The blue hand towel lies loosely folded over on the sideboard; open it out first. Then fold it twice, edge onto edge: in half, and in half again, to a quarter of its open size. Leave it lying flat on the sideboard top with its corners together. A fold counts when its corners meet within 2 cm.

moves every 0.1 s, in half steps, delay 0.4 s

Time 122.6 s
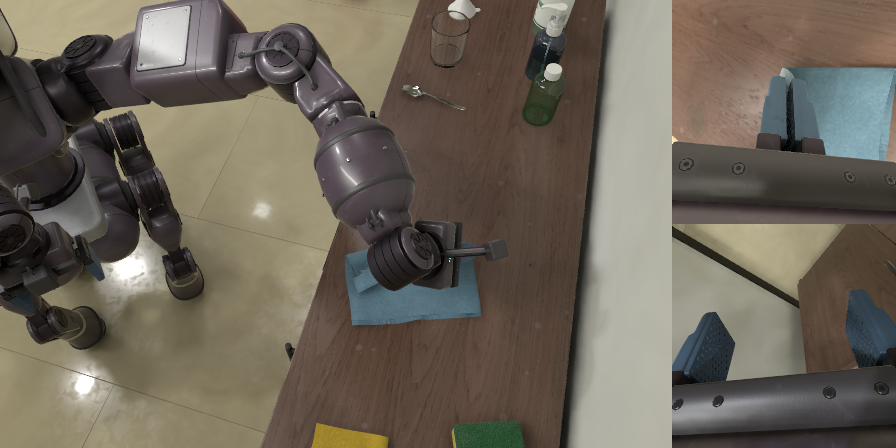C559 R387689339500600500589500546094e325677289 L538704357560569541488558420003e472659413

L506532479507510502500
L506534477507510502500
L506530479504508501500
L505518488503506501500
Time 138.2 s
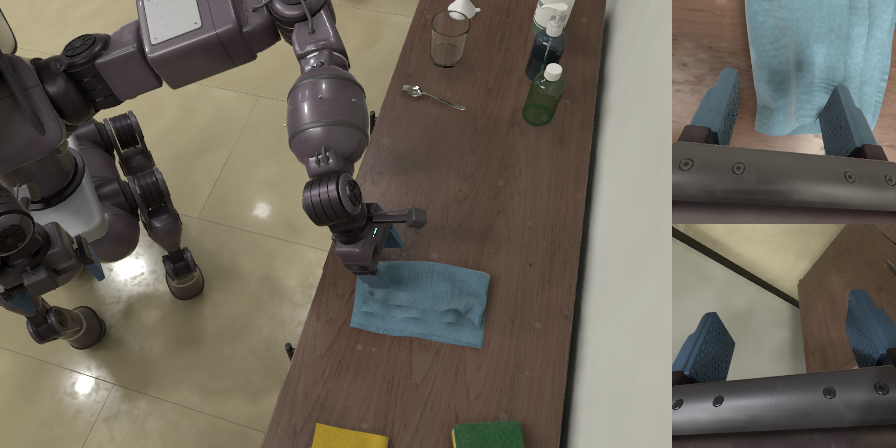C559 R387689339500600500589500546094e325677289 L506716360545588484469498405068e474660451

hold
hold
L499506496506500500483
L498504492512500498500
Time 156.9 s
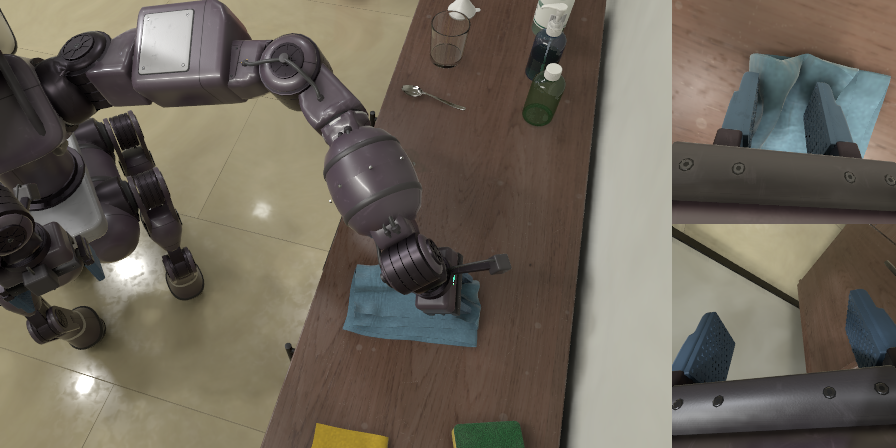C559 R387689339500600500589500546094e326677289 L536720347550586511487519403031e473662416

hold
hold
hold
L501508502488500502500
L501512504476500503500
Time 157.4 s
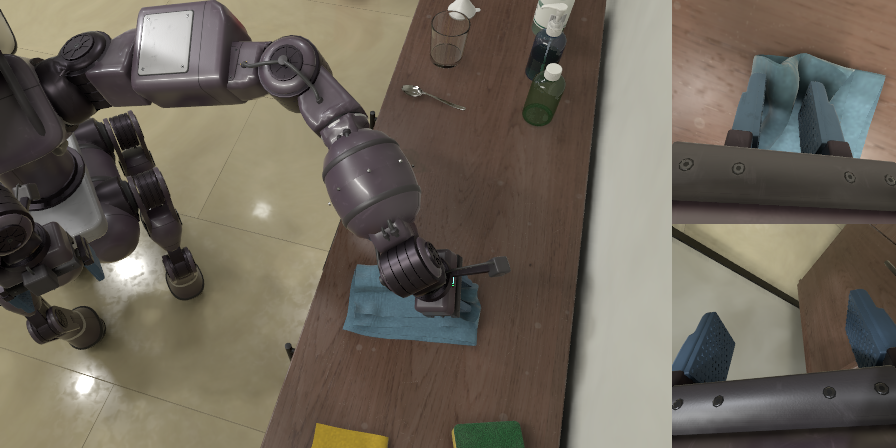C559 R386689339500600500589500546094e326677289 L536720347550586511487520403033e473662416

L501514504470500505500
L501514502472500504500
L501512502482500503500
hold
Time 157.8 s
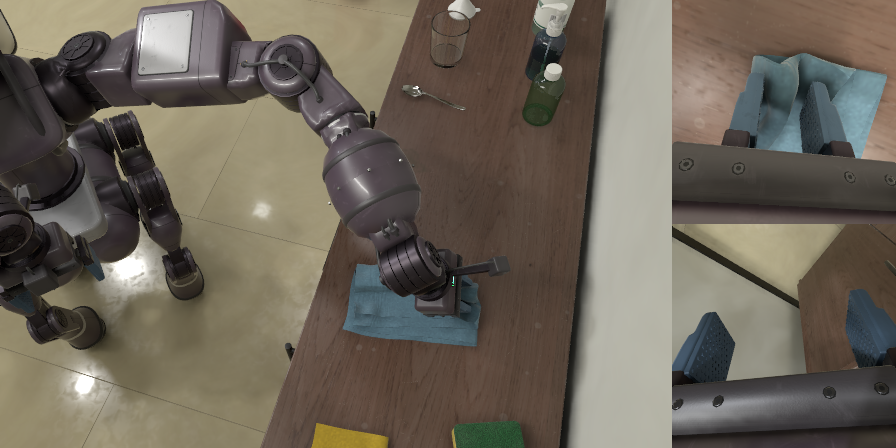C559 R386689339500600500589500546094e326677289 L536720347550586508487517402033e473662417

L502508499498500501500
hold
hold
L501508497498500501509
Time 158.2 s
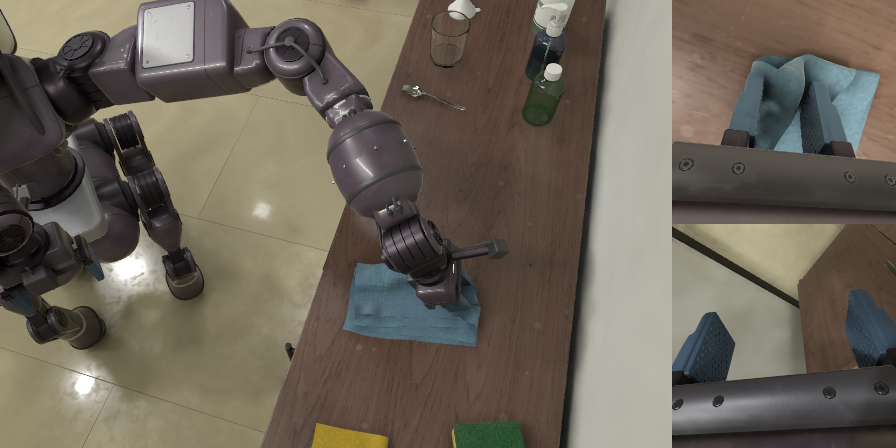C559 R386689339500600500589500546094e325677289 L536721348548588492487498401034e474661425

L501510496496500501500
L501510496
L501508497
hold
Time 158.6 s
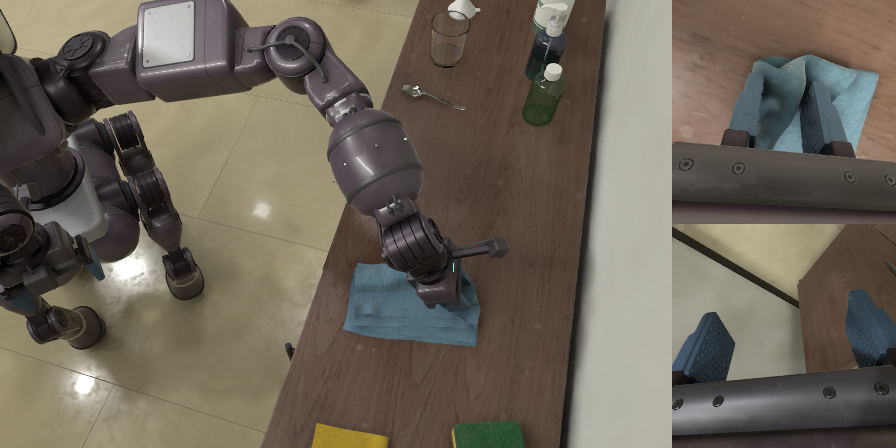C559 R386689339500600500589500546094e326677289 L536721348547588491487497401033e475661425

hold
hold
hold
L501508496500500500522
L500508494
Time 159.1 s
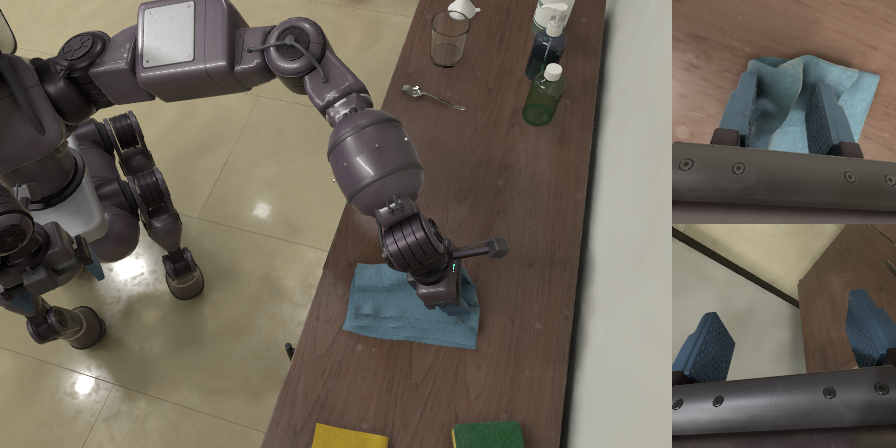C559 R386689339500600500589500546094e326677289 L536721347547588490487496401042e475661425

L500508492
L499508490500500500500
hold
L501508497
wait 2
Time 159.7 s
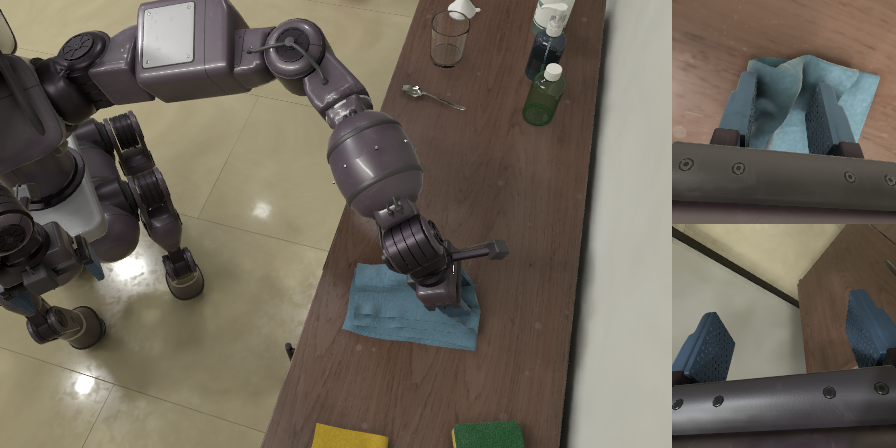C559 R386689339500600500589500546094e325677289 L536721346547588490487496401053e474661424

hold
hold
L503492501502500499500
L503478501e501500504
L506464498502502499500e501498502
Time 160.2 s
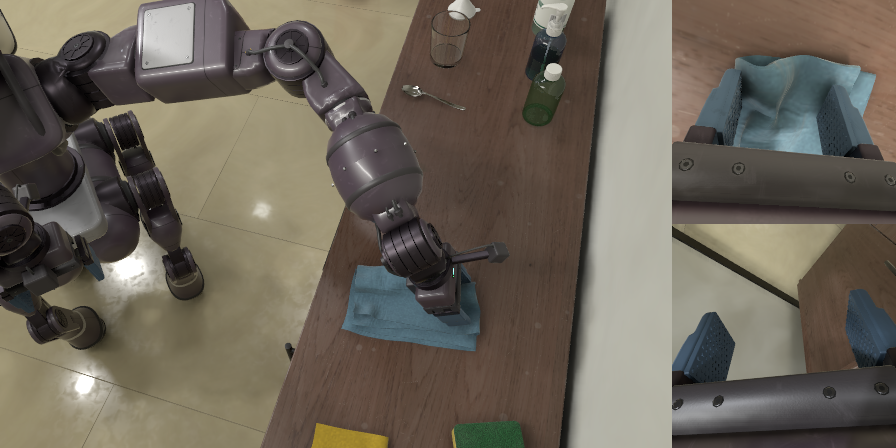C559 R386689339500600500589500546094e326677289 L536721345547588490487496401064e474661423

L510460497504502501500e498496492
L520460490504506501500
L527464485504508499500
L520478492
L507490496
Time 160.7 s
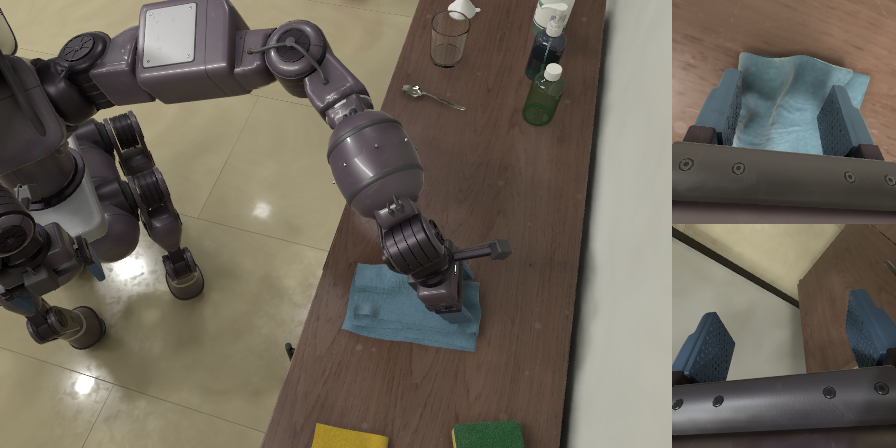C559 R387689339500600500589500546094e326677289 L537716345547588491486498401064e474661423

hold
hold
hold
hold
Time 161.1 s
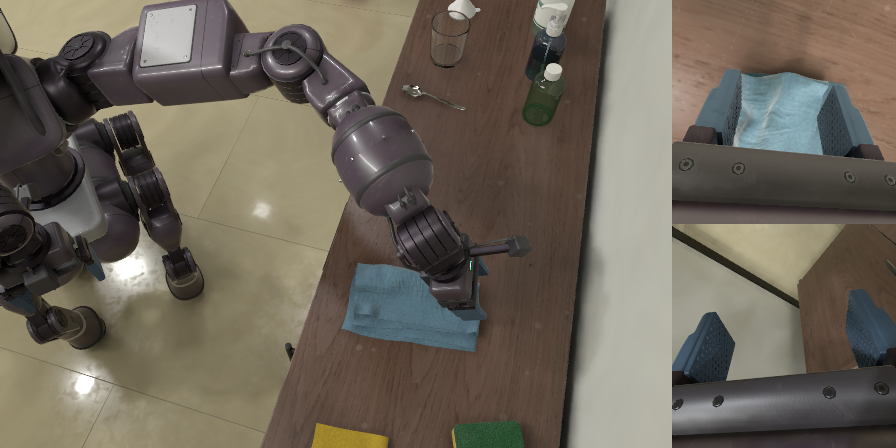C559 R387689339500600500589500546094e325677289 L541710343547588491482500402064e473660420

L506516505498500501482
L511530509496498501500
L511536509496498501500
L505530503
L502528499498500501500
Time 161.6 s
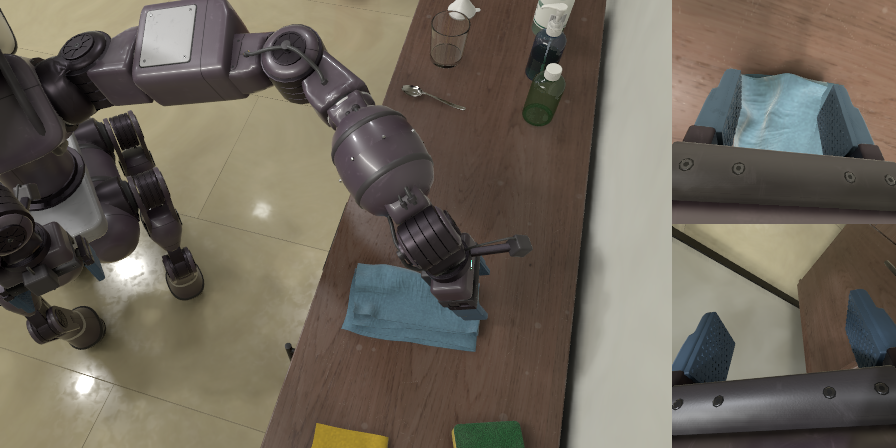C559 R387689339500600500589500546094e325677289 L541711343547588491482499402064e473660420

L501528497
L499528498
L497526497
L499518498
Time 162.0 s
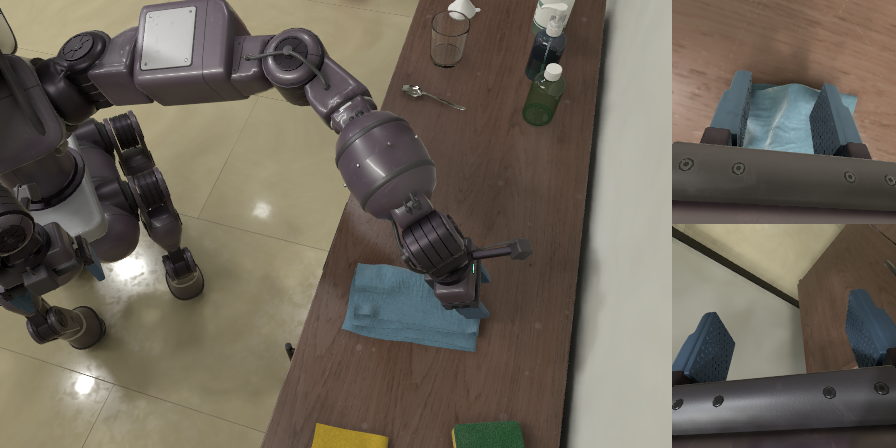C559 R387689339500600500589500546094e325677289 L543717344547588490483498401046e474662420

hold
hold
hold
L499510498500500500530
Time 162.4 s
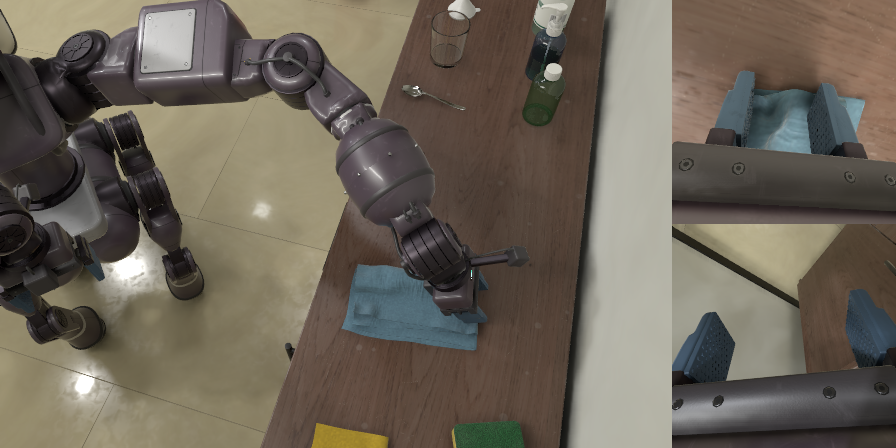C559 R386689339500600500589500546094e325677289 L543721344547588489484497401046e474663419

L500510494
L500510492
L499510490
L500510492
L503510497
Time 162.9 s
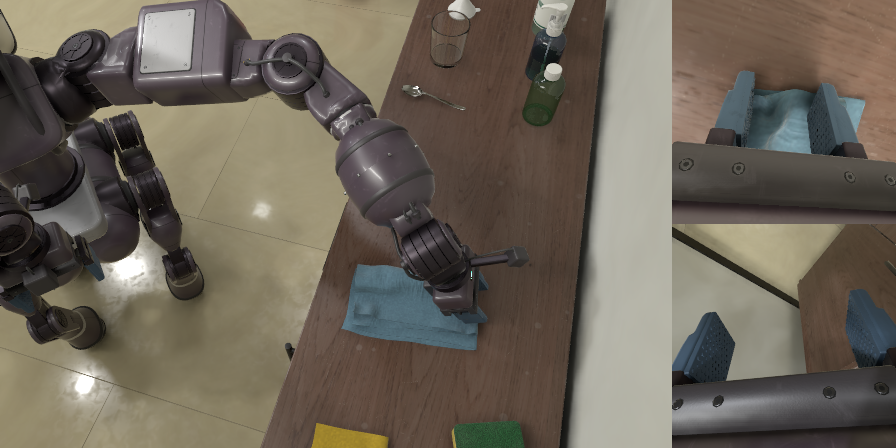C559 R386689339500600500589500546094e325677289 L543721344547588490484497401046e474663418

L504510499
L502510499502500499500
hold
hold
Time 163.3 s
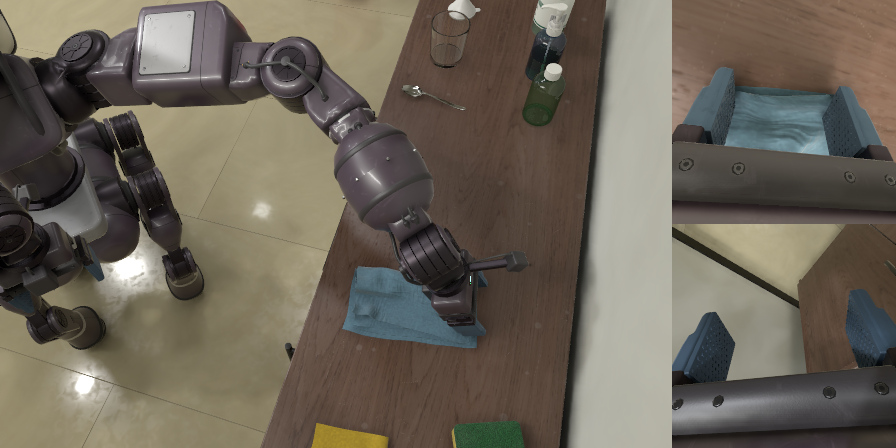C559 R386689339500600500589500546094e325677289 L542721342547588489483497401075e473664417

L502492499
L500472500502500499500
L482456497501502496500
L460446498501502491500e505482536
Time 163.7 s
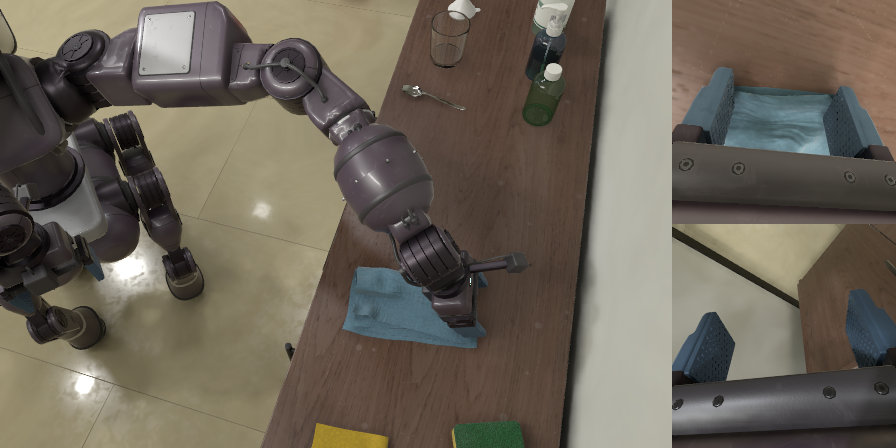C559 R386689339500600500589500546094e325677289 L542721342547588490484498401075e473664416

L436446497500502487500
L420448493499502484500
L410452492499504482500
L407460497497504482500
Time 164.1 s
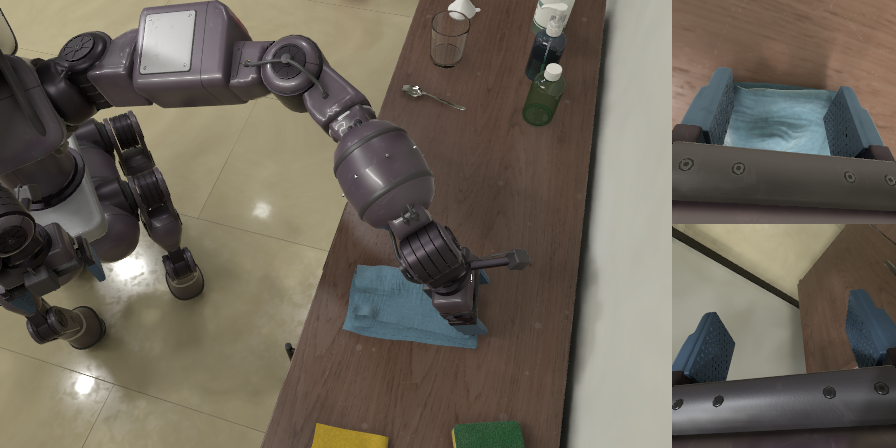C559 R387689339500600500589500546094e326677289 L540715341549587490483499402076e474661420

L406480502497506482500
L404496507497506482500
L403502511497506482500
L409504511497506484500
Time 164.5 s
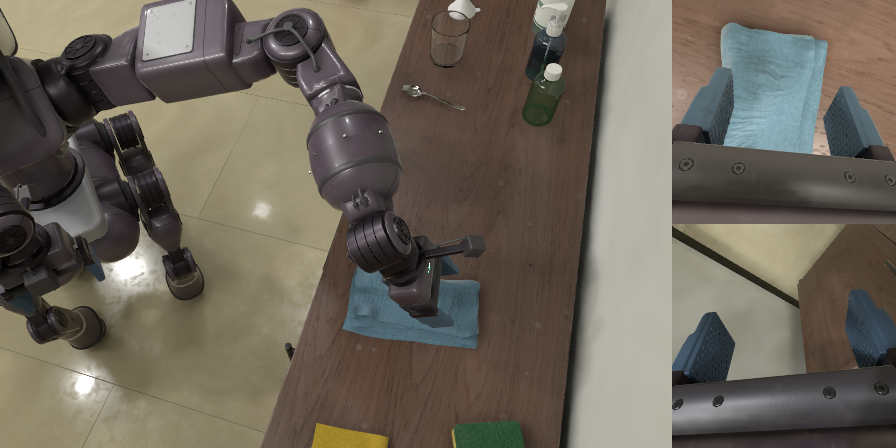C559 R386689339500600500589500546094e326677289 L523704341559580488481500402076e474657430

L442504508
L477504501
L497504499500500500500
hold
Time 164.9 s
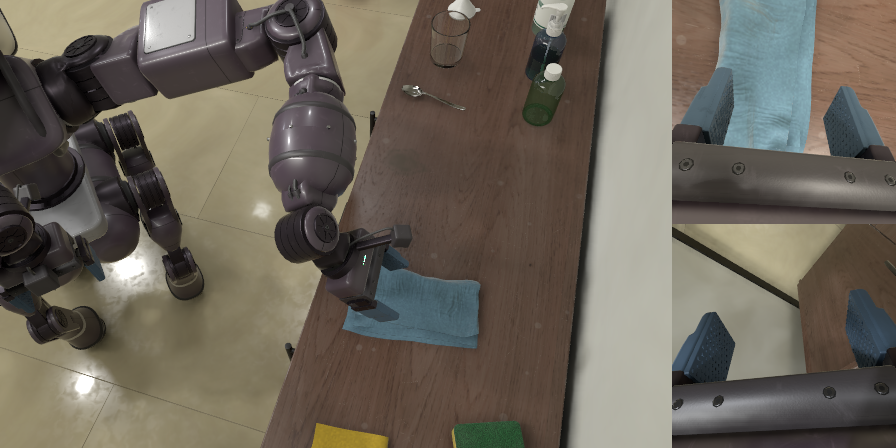C559 R387689339500600500589500546094e326677289 L503702343568571483477500403076e475657436

hold
L505512511504508511467
L513526523507516523500
L518532530506522527500
